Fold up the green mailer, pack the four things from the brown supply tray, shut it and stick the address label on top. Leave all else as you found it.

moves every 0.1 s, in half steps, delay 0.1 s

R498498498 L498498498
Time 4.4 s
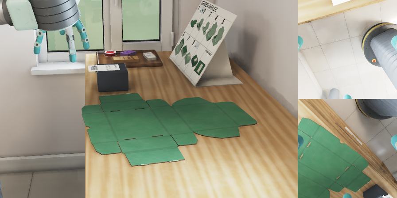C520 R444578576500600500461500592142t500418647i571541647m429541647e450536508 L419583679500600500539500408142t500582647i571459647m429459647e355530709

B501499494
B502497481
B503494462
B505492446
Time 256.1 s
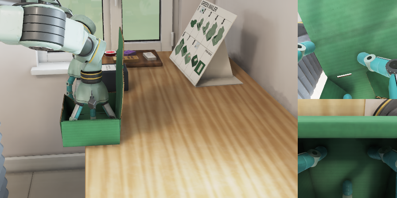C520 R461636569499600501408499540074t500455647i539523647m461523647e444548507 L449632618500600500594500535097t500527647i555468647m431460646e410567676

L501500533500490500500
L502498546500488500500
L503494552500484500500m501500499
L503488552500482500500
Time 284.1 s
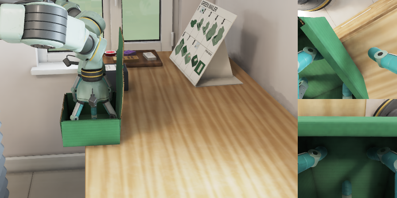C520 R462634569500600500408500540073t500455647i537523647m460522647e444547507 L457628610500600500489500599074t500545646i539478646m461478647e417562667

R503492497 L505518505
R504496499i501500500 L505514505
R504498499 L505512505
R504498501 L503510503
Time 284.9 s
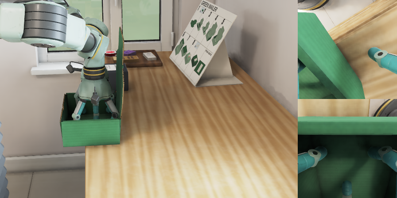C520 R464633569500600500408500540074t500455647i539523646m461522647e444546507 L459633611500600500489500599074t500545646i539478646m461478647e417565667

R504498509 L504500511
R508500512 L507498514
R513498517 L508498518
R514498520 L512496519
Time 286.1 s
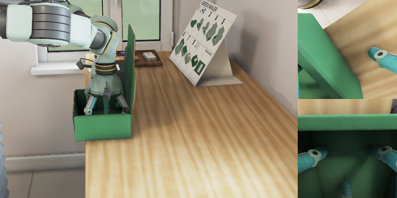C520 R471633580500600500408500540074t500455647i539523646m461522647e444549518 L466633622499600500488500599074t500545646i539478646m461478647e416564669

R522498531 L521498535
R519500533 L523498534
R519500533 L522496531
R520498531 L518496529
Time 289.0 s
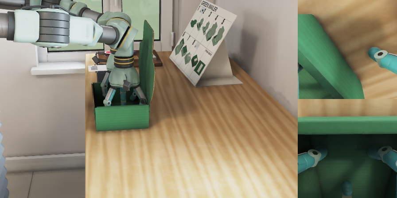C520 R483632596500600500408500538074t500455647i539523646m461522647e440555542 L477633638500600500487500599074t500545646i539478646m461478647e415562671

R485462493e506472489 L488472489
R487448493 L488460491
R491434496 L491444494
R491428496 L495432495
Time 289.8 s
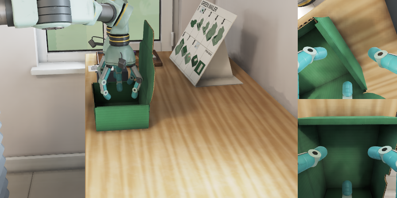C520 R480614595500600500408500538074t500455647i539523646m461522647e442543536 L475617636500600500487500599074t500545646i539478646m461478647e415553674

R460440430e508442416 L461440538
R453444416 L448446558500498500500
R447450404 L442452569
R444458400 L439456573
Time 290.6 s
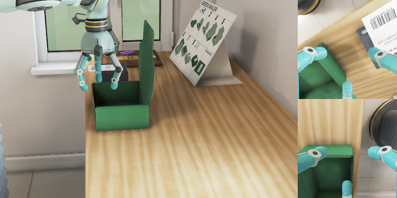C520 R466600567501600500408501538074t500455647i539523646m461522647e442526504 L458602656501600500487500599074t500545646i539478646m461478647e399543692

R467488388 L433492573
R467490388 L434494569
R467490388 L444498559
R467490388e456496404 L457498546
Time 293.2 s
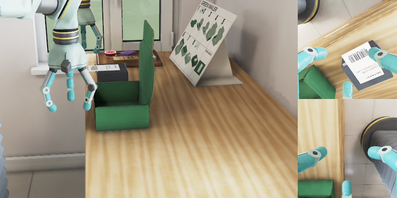C520 R454597523500600500408500539074t500455647i539523646m461522647e423525461 L443601673500600501486499599074t500545646i539478646m461478647e381543705

B503532477
B503542469
B505551463
B506558457
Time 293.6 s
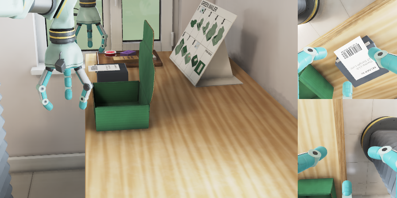C520 R450597528500600500410500544074t500455647i539523646m461522647e417525468 L449601678500600501492499600074t500545646i539478646m461478647e388543714

B507563454
B507566451
B507568450
B507567450
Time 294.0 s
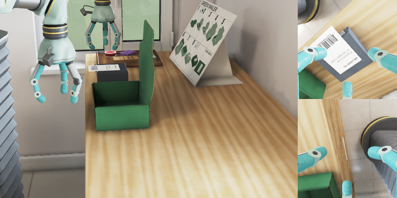C520 R444597539500600500416500555074t500455647i539523646m461522647e403525483 L462601688500600501504499600074t500545646i539478646m461478647e406543731

B507565452
B507561455
B506555459
B505547465
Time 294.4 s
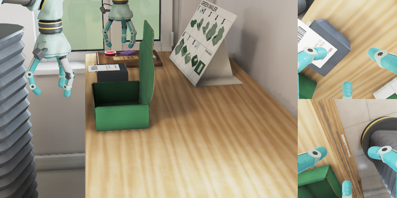C520 R439597551500600500425500566074t500455647i539523646m461522647e391525501 L477601697500600500518500598074t500545646i539478646m461478647e428543746

B503538472
B502528480
B501516488
hold
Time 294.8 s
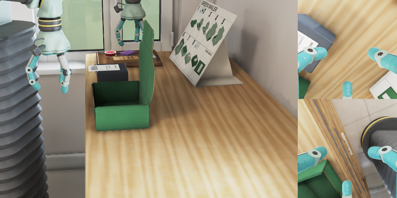C520 R438597559500600500431500572074t500455647i539523646m461522647e384525513 L488601701500600500526500596074t500545646i539478646m461478647e442543754

hold
hold
hold
hold
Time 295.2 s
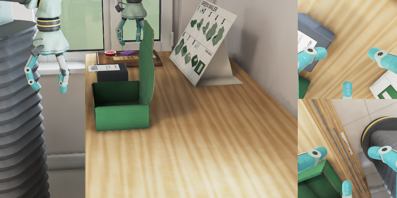C520 R437597559500600500431500573074t500455647i539523646m461522647e384525514 L488601700500600501527499596074t500545646i539478646m461478647e444543755

L496500509t500503500i502498500m498499500
L492500517500496500500t500511500i510494500m491494500
L489504530500494500500t500512500i511493500m489494500
R497498497 L488506546500490500500t500509500i509495500
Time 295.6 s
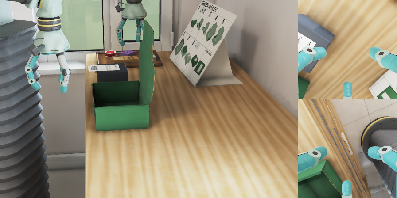C520 R437597560500600500431500572074t500455647i539523646m461522647e384525515 L488601701500600500527500596080t500549647i541476647m459476647e443543756

L486512562500488500500
L483514578500486500500
L479516586500484500500
L478514589500484500500
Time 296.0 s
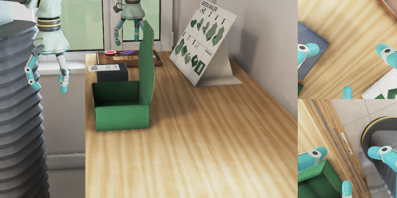C520 R437597559500600500431500573074t500455647i539523646m461522647e384525514 L486603710500600500520500598099t500557647i550471647m450472647e438544762

L476516591500482500500
L477518593500482500500
L477520593500482500500
L478518591500482500500
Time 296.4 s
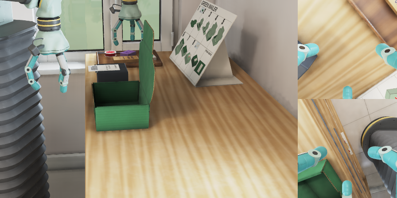C520 R437597559500600500431500573074t500455647i539523646m461522647e384525514 L483606726500600500511500599099t500558647i550471647m450472647e428546770

L478520589500484500500
L479520586500484500500
L481524584500486500500
L482530580500488500500
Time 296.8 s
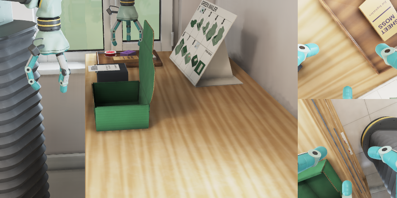C520 R437597559500600500431500573074t500455647i539523646m461522647e384525514 L479610741500600500501500600099t500558647i550471647m450472647e418546776

L484536581500490498500
L485542579
L486542571
L487542559
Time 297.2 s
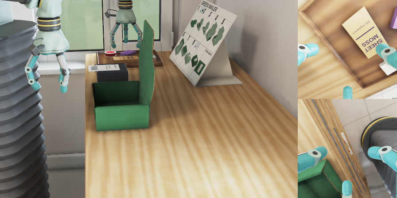C520 R437597559500600500431500573074t500455647i539523646m461522647e384525514 L477616755500600499495501600099t500558647i550471647m450472647e412547780

L491532541
L494522525
L495510513
hold
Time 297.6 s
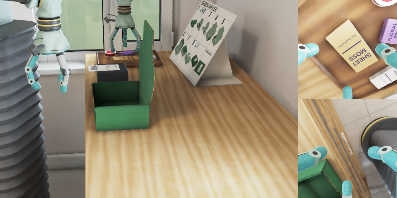C520 R437597559500600500431500573074t500455647i539523646m461522647e384525514 L476623763500600499494501600099t500558647i550471647m450472647e409548781

L498498500
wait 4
L498496498
hold
hold
L500502498
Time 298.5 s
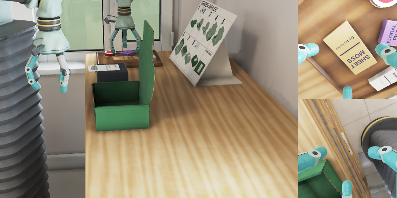C520 R437597559500600500431500573074t500455647i539523646m461522647e384525514 L476624764500600500494500600099t500558647i550471647m450472647e409548781

L500508498
L498518498500498500500
L498522498
L496528499
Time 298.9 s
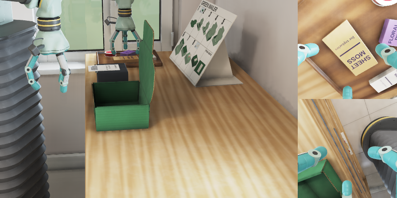C520 R437597559500600500431500573074t500455647i539523646m461522647e384525514 L476626763500600500494500600099t500558647i550471647m450472647e410548781

L498528500
L498526500
L498524500
L498518498
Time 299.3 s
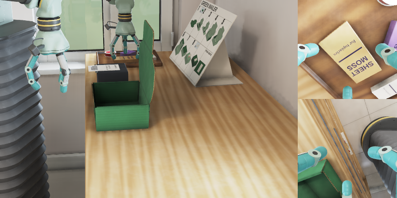C520 R437597559500600500431500573074t500455647i539523646m461522647e384525514 L476631764500600500493500600099t500558647i550471647m450472647e411549780

L498516498
L498512498
L498512500
L498508500
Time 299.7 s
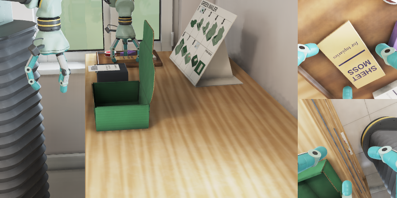C520 R437597559500600500431500573074t500455647i539523646m461522647e384525514 L476634763500600500493500600099t500558647i550471647m450472647e412550780

L498504500
hold
hold
Lt500494500i496502500m503502500
Li495503500m504502500
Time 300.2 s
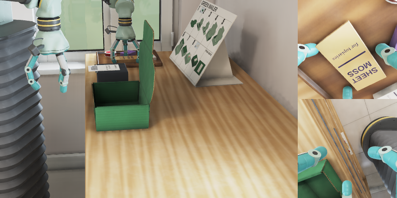C520 R437597559500600500431500573074t500455647i539523646m461522647e384525514 L476635763500600499493501600099t500557647i550471646m450472647e412550780

hold
Li495503500m504502500
Li495503500m505502500
hold
Lt500496500i495503500m505502500
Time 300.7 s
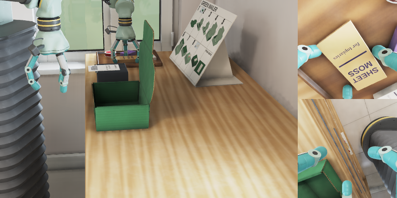C520 R437597559500600500431500573074t500455647i539523646m461522647e384525514 L476635763500600499493501600089t500552647i545474646m454473646e412550779

Lm504503500
Lt500495500i495503500m504503500
Lt500495500m504503500
Lt500499500i496503500m504502500
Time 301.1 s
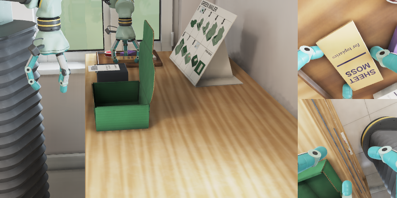C520 R437597559500600500431500573074t500455647i539523646m461522647e384525514 L476635763500600499493501600082t500548647i542475646m457475646e412550779

Lt500501500i496503500m501500500
Li496503500
Lt500495500m504503500
Lt500489499i491506499m511507499
Lt500484497i484509497m518511497
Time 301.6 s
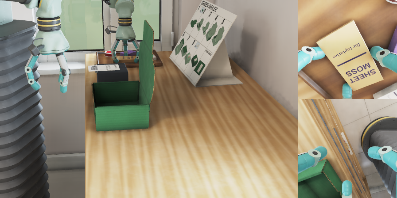C520 R437597559500600500431500573074t500455647i539523646m461522647e384525514 L476635763500600499493501600080t500548647i540477646m458476646e412550779

Lt500484497i484510497
Lt500481496i488511497m512511497
Lt500483497i494512498m505512498
Li498512498m502512498
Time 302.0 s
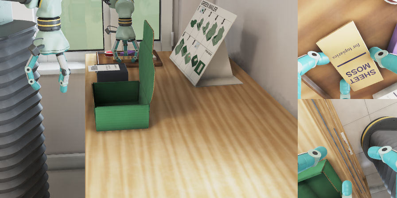C520 R437597559500600500431500573074t500455647i539523646m461522647e384525514 L476635764500600500493500600062t500546646i528478645m471478645e412550779

L498494498t500483497i499513499m500512499
L498490498
L498484498i493509497m508508497
L498478498
